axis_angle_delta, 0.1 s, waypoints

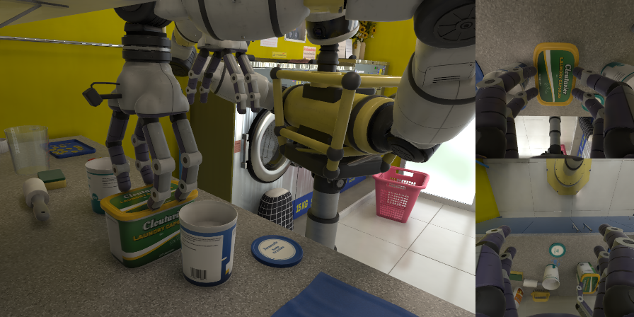R 466 0 262, 0 0 -100, -39 92 0, 202, tips 29 -117 235, 29 116 235, -29 116 235, -29 -116 235. L 735 339 140, 0 0 -100, 40 -92 0, 82, tips 29 53 234, 29 -54 234, -29 -55 234, -29 57 234. Camera 818 938 382, -39 -87 -29, -92 40 4

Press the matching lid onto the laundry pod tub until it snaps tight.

right position: 0.1 0.0 0.0
left position: 0.0 0.1 -1.6; rotation: 0.06 -0.11 0.99 0.1; gripper: 6.7; thumb: 0.0 -0.4 -0.1; index: 0.0 0.8 -0.1; middle: 0.0 0.9 -0.1; ring: 0.0 -1.1 -0.1
